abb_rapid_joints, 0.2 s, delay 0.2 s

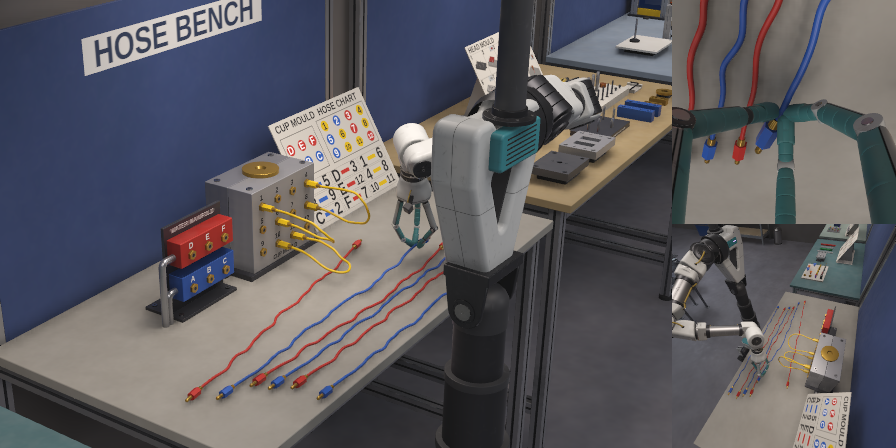R joints 37 76 -67 116 50 -77 53, 447 -489 51, 10 -25 -96, 99 -9 13, 0, tips 0 -11 198, 4 2 199, -1 2 196. Torso joints 501. Base. Camera -831 1565 1159, 54 -74 -40, -80 -60 0
MoveAbsJ [37.4,75.6,-67.1,116.4,50.2,-76.8,53.0], vmax, fine, tool0;
g_MoveTo 0.0;
Set_thumb [0.0,-11.2,198.2];
Set_index [4.0,2.0,199.4];
Set_middle [-0.6,2.4,195.6];
Set_torso [500.8];
Set_base [0.0,0.0,0.0];

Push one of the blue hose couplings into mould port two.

MoveAbsJ [43.8,79.2,-62.6,123.6,59.3,-80.8,31.8], vmax, fine, tool0;
g_MoveTo 23.2;
Set_thumb [0.0,7.6,190.5];
Set_index [-22.8,-13.2,184.7];
Set_middle [17.8,-10.6,185.9];
